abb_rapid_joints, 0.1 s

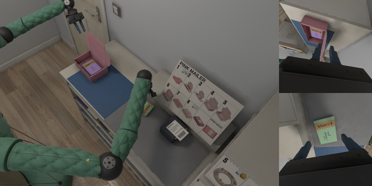R joints 78 52 -79 86 83 -90 -67, 876 -400 122, 0 0 -100, -98 -18 0, 101. L joints 64 43 -48 76 104 -92 -62, 910 305 197, -8 -65 -75, 100 -3 -8, 26. Torso joints 733. Base. Camera 364 -914 1253, 38 41 -83, 73 -68 0
T_ROB_R: MoveAbsJ [78.4,51.9,-79.5,86.1,82.5,-90.3,-67.1], vmax, fine, tool0;
T_ROB_R: g_MoveTo 101.0;
T_ROB_L: MoveAbsJ [63.5,43.0,-48.3,75.7,104.3,-92.0,-61.8], vmax, fine, tool0;
T_ROB_L: g_MoveTo 26.4;
Set_torso [733.1];
Set_base [0.0,0.0,0.0];

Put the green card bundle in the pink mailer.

T_ROB_R: MoveAbsJ [77.1,51.2,-79.7,86.4,81.7,-89.2,-66.1], vmax, fine, tool0;
T_ROB_R: g_MoveTo 110.0;
